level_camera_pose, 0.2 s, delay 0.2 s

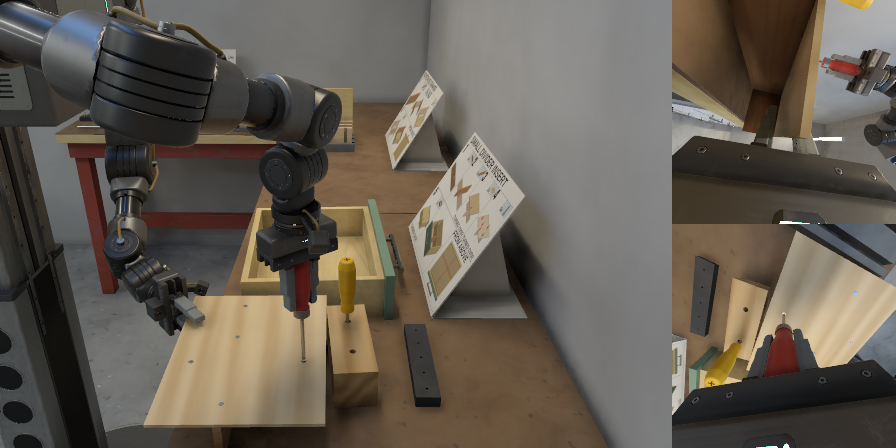R -54 461 724, 1 100 0, -80 1 -60, 27. L -244 581 827, 67 0 -75, 0 -100 0, 22. Base. Camera 1469, 0 42 91, 100 0 0
R486615431501600500420501440027 L439645457567500425500400500022 B500500500

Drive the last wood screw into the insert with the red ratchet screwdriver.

R487618431501600500408500538000 L439645457567500426500400500022
